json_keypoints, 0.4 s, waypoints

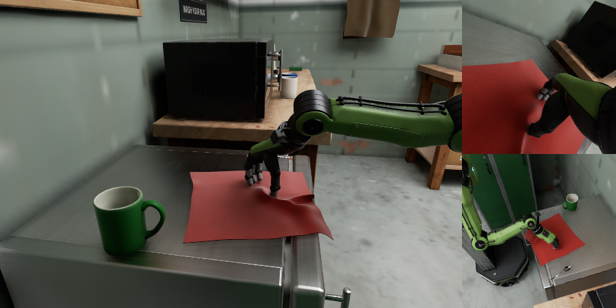R 443 -359 16, 6 4 -100, 71 -70 1, 64, tips 15 7 125, 21 82 126, 5 89 125, -12 86 122. Camera 389 282 354, 18 -91 -37, -98 -19 -2
{"arm": {"points": [436.3, -363.5, 135.3, 413.3, -329.5, 15.0, 472.9, -388.4, 16.1], "thumb": [15.1, 6.8, 125.0], "index": [20.8, 82.5, 125.8], "middle": [4.5, 88.5, 125.2], "ring": [-12.5, 86.4, 121.7]}}

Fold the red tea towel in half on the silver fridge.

{"arm": {"points": [436.9, -374.0, 132.0, 416.2, -339.9, 11.8, 471.8, -398.8, 12.8], "thumb": [15.1, 8.8, 124.8], "index": [20.8, 82.7, 124.8], "middle": [3.6, 86.5, 125.2], "ring": [-12.5, 81.3, 121.7]}}
